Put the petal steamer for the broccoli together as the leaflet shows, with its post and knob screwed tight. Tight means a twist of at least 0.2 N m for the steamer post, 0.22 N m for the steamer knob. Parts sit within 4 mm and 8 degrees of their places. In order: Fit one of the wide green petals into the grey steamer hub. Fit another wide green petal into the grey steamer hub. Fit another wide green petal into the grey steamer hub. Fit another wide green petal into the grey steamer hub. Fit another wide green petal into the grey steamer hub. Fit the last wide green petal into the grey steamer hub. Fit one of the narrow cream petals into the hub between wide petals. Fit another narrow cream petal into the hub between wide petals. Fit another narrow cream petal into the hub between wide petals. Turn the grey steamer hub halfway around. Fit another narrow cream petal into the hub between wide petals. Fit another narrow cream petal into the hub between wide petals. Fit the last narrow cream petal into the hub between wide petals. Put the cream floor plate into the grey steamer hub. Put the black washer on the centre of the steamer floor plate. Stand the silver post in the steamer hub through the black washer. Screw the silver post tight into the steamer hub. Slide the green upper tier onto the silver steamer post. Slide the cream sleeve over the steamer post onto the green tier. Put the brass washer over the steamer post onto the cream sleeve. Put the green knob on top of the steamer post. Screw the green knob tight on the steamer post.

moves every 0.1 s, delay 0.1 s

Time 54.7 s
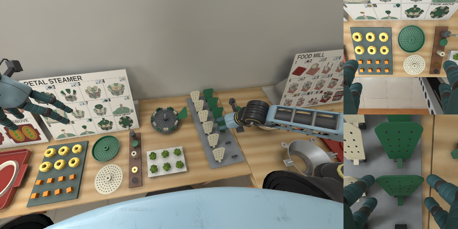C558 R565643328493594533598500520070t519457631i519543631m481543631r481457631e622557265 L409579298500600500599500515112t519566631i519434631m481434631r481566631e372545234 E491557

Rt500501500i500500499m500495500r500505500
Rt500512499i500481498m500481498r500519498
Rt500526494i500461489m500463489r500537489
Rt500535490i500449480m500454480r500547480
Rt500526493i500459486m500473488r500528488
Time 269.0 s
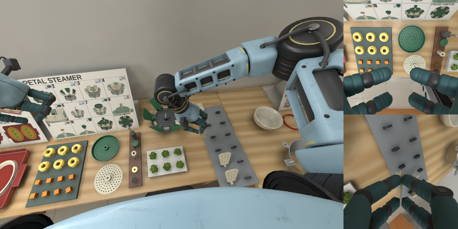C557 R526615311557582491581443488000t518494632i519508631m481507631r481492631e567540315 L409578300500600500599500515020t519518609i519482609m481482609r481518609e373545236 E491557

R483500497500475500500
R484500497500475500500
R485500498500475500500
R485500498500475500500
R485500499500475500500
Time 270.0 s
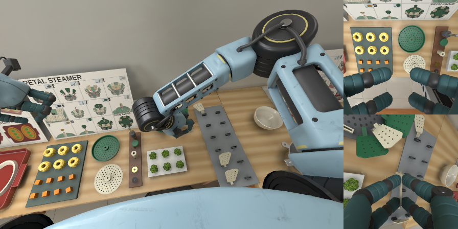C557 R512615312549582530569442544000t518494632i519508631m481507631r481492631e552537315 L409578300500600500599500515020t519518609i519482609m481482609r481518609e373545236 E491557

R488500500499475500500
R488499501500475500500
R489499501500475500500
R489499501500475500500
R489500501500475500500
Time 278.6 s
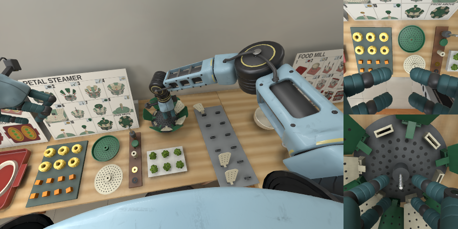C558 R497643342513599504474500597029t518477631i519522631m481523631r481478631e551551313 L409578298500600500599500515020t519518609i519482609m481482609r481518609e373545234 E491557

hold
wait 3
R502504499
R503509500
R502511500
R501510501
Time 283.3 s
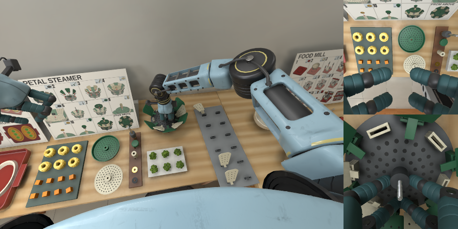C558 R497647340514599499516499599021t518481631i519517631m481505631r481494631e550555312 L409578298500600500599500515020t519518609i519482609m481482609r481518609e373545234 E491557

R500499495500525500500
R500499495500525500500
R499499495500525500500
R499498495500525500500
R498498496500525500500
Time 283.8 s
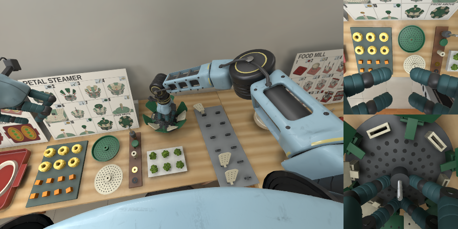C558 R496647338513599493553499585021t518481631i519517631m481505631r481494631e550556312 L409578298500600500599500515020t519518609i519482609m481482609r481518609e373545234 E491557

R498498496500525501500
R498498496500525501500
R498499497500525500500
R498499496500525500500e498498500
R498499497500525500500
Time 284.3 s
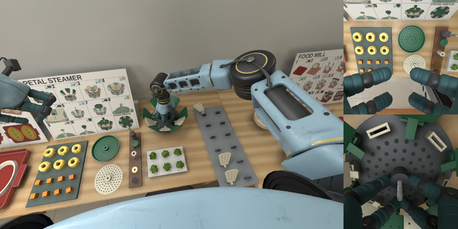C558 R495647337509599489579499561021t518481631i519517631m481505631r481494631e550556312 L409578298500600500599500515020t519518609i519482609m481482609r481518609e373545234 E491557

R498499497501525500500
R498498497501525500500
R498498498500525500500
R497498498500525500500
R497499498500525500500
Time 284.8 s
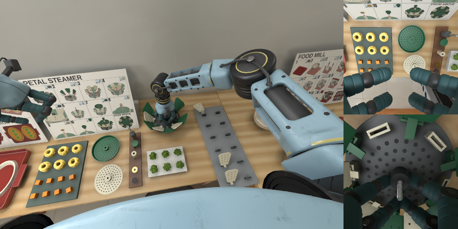C558 R494647336506599487594499533021t518481631i519517631m481505631r481494631e551555312 L409578298500600500599500515020t519518609i519482609m481482609r481518609e373545234 E491557

R496499498500525500500
R497499498500525501500
R497499499500525501500
R497499499501525500500
R497499500501525500500
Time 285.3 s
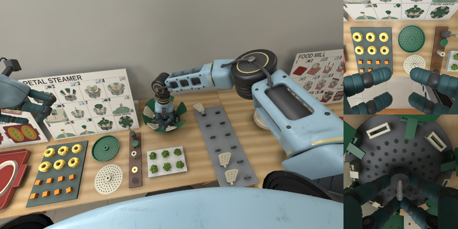C558 R492647336500599485600499495021t518481631i519517631m481505631r481494631e551555312 L409578298500600500599500515020t519518609i519482609m481482609r481518609e373545234 E491557

R497499501500525500500
R497498501500525500500
R497498501500525500500
R498498501500525500500
R499499501500525500500
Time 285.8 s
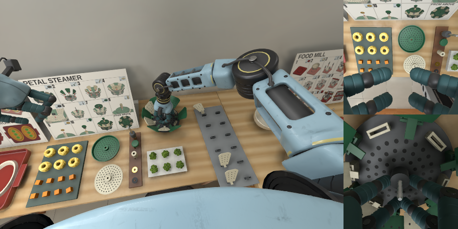C558 R490647337496599486593499463021t518481631i519517631m481505631r481494631e552555313 L409578298500600500599500515020t519518609i519482609m481482609r481518609e373545234 E491557

R499499502500525500500
R498499502501525500500
R498498502501525500500
R497498501500525500500
R498498501500525500500e498494500
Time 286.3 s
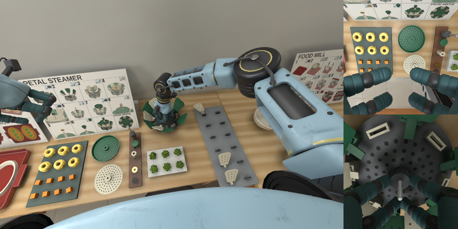C558 R489647338491599489574499433021t518481631i519517631m481505631r481494631e553554313 L409578298500600500599500515020t519518609i519482609m481482609r481518609e373545234 E491557

R499498501500525500500
R499498502500525500500
R499498502500525500500
R500499502500523500500
R500499502501519500500
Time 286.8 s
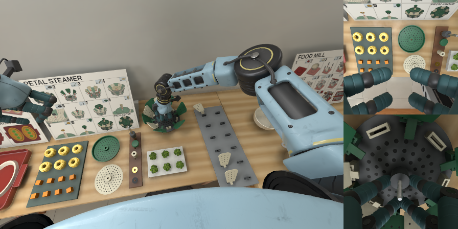C558 R487648339488599492543498410021t518481631i519517631m481505631r481494631e552552313 L409579298500600500599500515020t519518609i519482609m481482609r481518609e373545234 E491557

R501499501501515500500
R501498501500511500500
R501498500500507500500
hold
R501499499
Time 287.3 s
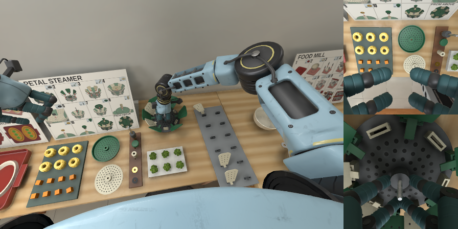C558 R487648340487599495526499404021t518481631i519517631m481505631r481494631e552551313 L409579298500600500599500515020t519518609i519482609m481482609r481518609e373545234 E491557

hold
hold
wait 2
R502498498
hold
hold
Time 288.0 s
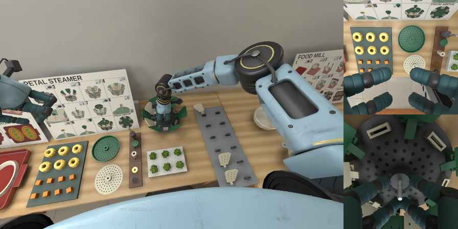C558 R487648340486599495525499403021t518481631i519517631m481505631r481494631e553551313 L409579298500600500599500515020t519518609i519482609m481482609r481518609e373545234 E491557

R501498499
hold
hold
Rt500505498i500492497m500491496r500509496
Rt500501500i500501500m500501500r500501500
Rt500498500i500502500m500502500r500498500
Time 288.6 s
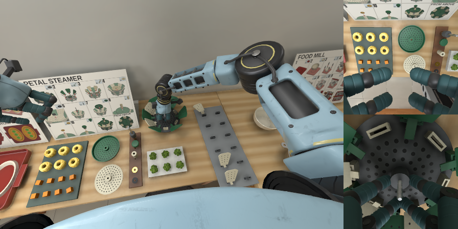C558 R487648340486599495525499403021t518480631i519518631m481505631r481494631e553551313 L409579298500600500599500515020t519518609i519482609m481482609r481518609e373545234 E491557

Rt500496500i500504500m500504500r500496500
Rt500491500i500508500m500513500r500486500
Rm500516500r500484500
Rt500497501i500503500
Rt500503500
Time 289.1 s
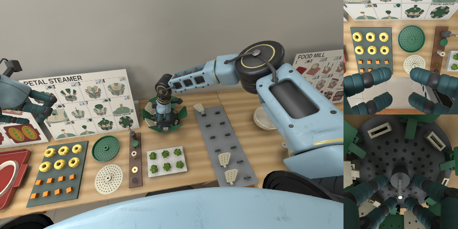C558 R487647340487599495525499403036t518473631i519525631m481516632r481484632e553551313 L409579298500600500599500515020t519518609i519482609m481482609r481518609e373545234 E491557

R501498499
R501495499t500503500i500498500
R501491500
R502486500i500499500
R502481501
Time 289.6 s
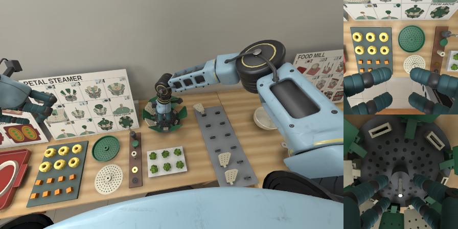C558 R487646340487599495525499403032t518476631i519524631m481524631r481476632e553550313 L409579298500600500599500515020t519518609i519482609m481482609r481518609e373545234 E491557

R501476500
R502468499
R504457497
R514454490499500499500
R527459481497500498500
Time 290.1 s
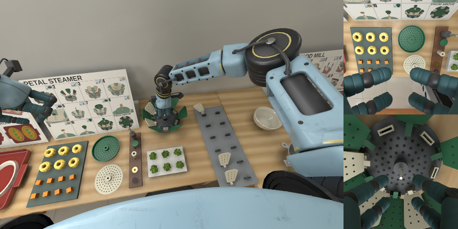C558 R488634340486599496525499403032t518476631i519524631m481524631r481476632e558541313 L409579298500600500599500515020t519518609i519482609m481482609r481518609e373545234 E491557

R539471472494500497500
R546484468491500496500
R549494467489501495500t500505500i500495500m500494500r500506500e535489492
R551499467488501494500
R553501466487501493500t500505500i500495500r500506500
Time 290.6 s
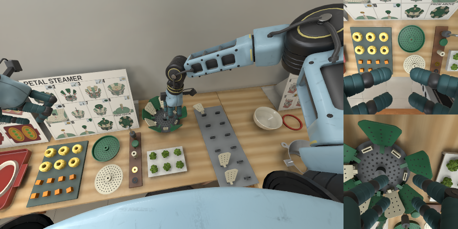C558 R502624330490599489525492403031t518477631i519524631m481523631r481477632e570534310 L409579298500600500599500515020t519518609i519482609m481482609r481518609e373545234 E491557

R554501464486500493500t500501499i500499499m500498499r500502499e540507490
R554501464486500493500t500505499i500493498m500493498r500507498e541512488
R554502464486500493500t500502500i500497500m500498500r500501500e543519486
R554503464486501493500t500504499i500494498m500494498r500506498e540519484
R553503464485501493500t500506498i500490497m500490496r500511496e540522482
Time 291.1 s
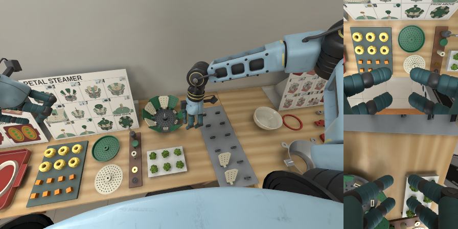C558 R523624316498596472522473406017t518483630i519516630m481515630r481485630e586535305 L409579298500600500599500515020t519518609i519482609m481482609r481518609e373545234 E491557

R553503463485501492500t500500501i500501501m500502501r500499501e537518480
R552503462485500493500e536519477
R552504462486500493500e533519475
R552506464486500493500t500498500r500496501e532522473
R545516471488500494500e524522479
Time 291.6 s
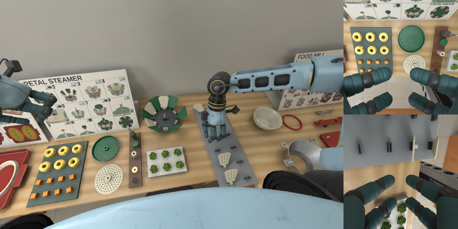C558 R543626301506589454518454413015t518484631i519515631m481515631r481485631e602543296 L409579298500600500599500515020t519518609i519482609m481482609r481518609e372545234 E491557

R533531480491500496500
R519535488495500497500
R509526494
hold
hold
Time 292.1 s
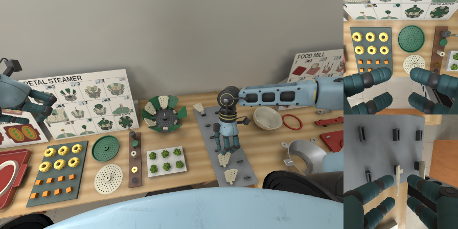C558 R558637296511582444516443419017t518483631i519516631m481517631r481484631e610552295 L411580300500600500599500516020t519518609i519482609m481482609r481518609e375547235 E491557

hold
hold
hold
hold
R500500500
hold
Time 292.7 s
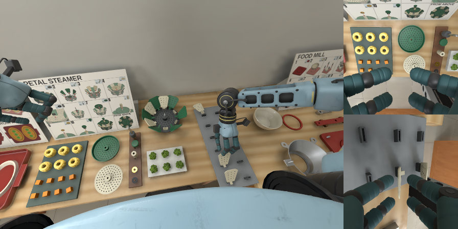C558 R556636293510582444515443419017t518483631i519516631m481517631r481484631e608551292 L409579298500600500599500515020t519518609i519482609m481482609r481518609e372545234 E491557

hold
R500500499
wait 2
R500501498
R500503497
R501505495
R502506494e502507497
R503507493e503508496
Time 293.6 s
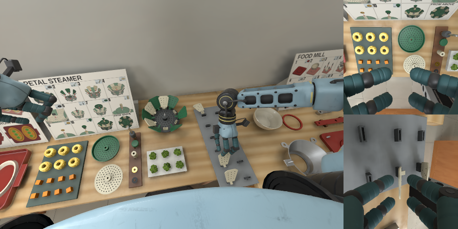C558 R556637292510582444515443419017t518483631i519516631m481517631r481484631e608552292 L409579298500600500599500515020t519518609i519482609m481482609r481518609e372545234 E491557

R503507493e504509495
R502507494
R501506495
hold
hold
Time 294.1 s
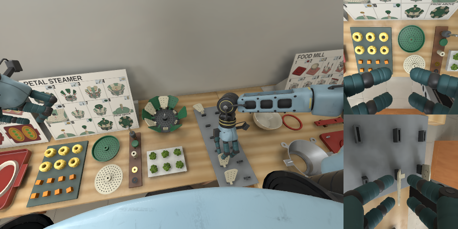C558 R557640291510582444515443419017t518483631i519516631m481517631r481484631e608554290 L409579298500600500599500515020t519518609i519482609m481482609r481518609e372545234 E491557

hold
hold
Rt500504500i500495500m500494500r500505500
hold
Rt500504500i500495500r500505500
Rt500505500i500495500m500494500r500506500
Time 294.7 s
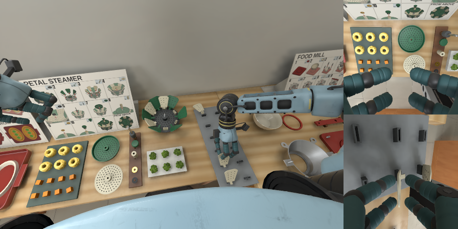C558 R557641290510582444515443419011t518486631i519513631m481512631r481487631e608555290 L409579298500600500599500515020t519518609i519482609m481482609r481518609e372545234 E491557

Ri500495500m500494500r500505500
Rt500505500i500495500m500494500r500505500
Rt500505500i500495500m500495500r500505500
Rt500505500i500496500m500499499r500501499
Rt500502499i500496498m500494497r500505498
Rt500504497i500491495m500489494r500510495
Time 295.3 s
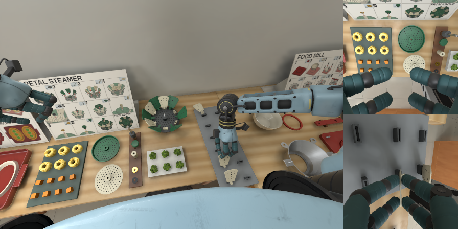C558 R557640290510582444515443419000t518492632i519508632m481508632r481492632e609555290 L409579298500600500599500515020t519518609i519482609m481482609r481518609e372545234 E491557

R501499498m500489495
R501496499m500490496
R501493499i500493497m500491496r500509496
R501491499
R501489498
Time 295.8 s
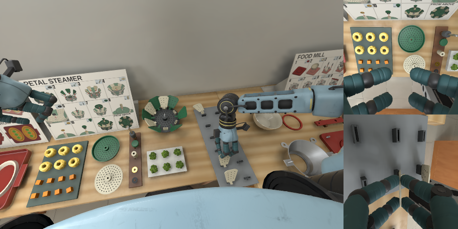C558 R557640290510582444515443419000t518492630i519506631m481507631r481492631e609554290 L409579298500600500599500515020t519518609i519482609m481482609r481518609e372545234 E491557

R500488498
R500488498
R500490499
R500493499
hold
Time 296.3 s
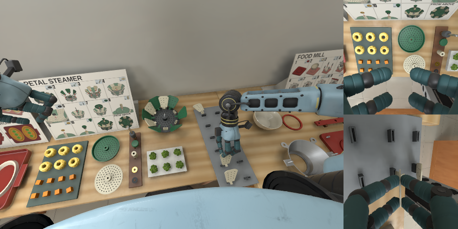C558 R557635290510582444515443419000t518492630i519507631m481507631r481492631e610553288 L409579298500600500599500515020t519518609i519482609m481482609r481518609e372545234 E491557

hold
hold
hold
R500493498
R501486497
R501477496
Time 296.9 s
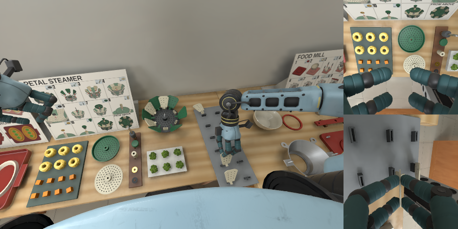C558 R557633290510582444515443419000t518492630i519507631m481507631r481492631e611552288 L409579298500600500599500515020t519518609i519482609m481482609r481518609e372545234 E491557

R501469495500501500500
R501461496500504500500
R498458500499509500500
R492465511499515500500
R485477525499520500500
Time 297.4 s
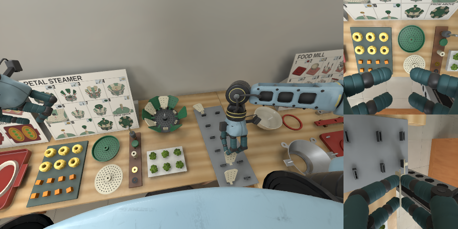C558 R557621289508583444511444418000t518492630i519507631m481507631r481492631e615549283 L409579298500600500599500515020t519518609i519482609m481482609r481518609e372545234 E491557

R479489539499523500500e487493517
R475497546499524500500
R473500549500524500500
R471501549500524499500
R469500547501524499500
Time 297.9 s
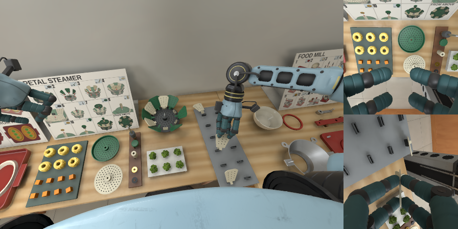C558 R547615305490582443484442420000t518492630i519507631m481507631r481492631e608546291 L409578298500600500599500515020t519518609i519482609m481482609r481518609e372545234 E491557

R467500546501524500500
R465500547501524500500
R465500549501523500500
R466499549501523500500
R467499548501523500500
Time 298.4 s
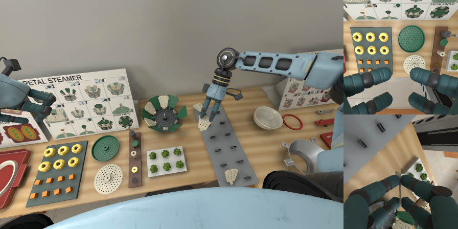C558 R535615323474582448461443428000t518492630i519507631m481507631r481492631e600547299 L409578298500600500599500515020t519518609i519482609m481482609r481518609e372545234 E491557

R467498547501522500500
R467497546501522500500e468501518
R468496545501521500500
R469498544501520500500
R473509539501517500500
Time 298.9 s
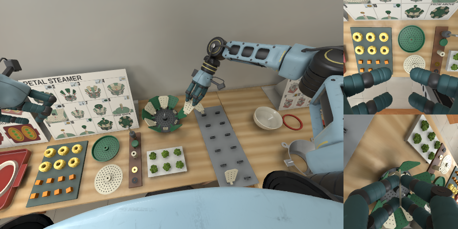C558 R521615343461582458441443444000t518492630i519507631m481507631r481492631e587549306 L409578298500600500599500515020t519518609i519482609m481482609r481518609e372545234 E491557

R477521532501513500500
R485531522
R491537512
R497534505
R499528501
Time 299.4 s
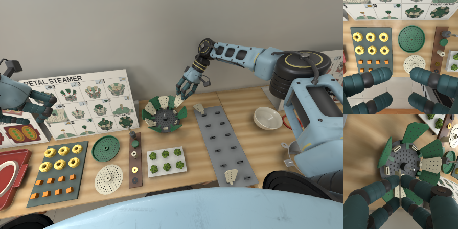C558 R513623355454582465432443454000t518492630i519507631m481507631r481492631e574555311 L409579298500600500599500515020t519518609i519482609m481482609r481518609e373545234 E491557

R500517499
R501508499
hold
hold
hold
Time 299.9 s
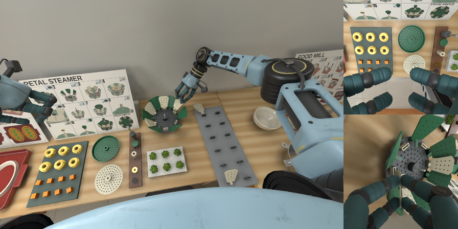C558 R512630356454582466432443454000t518492630i519507631m481507631r481492631e572559311 L409579298500600500599500515020t519518609i519482609m481482609r481518609e373545234 E491557

hold
hold
R501499498
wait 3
R501501497
R500503496
R499504495
R498504495
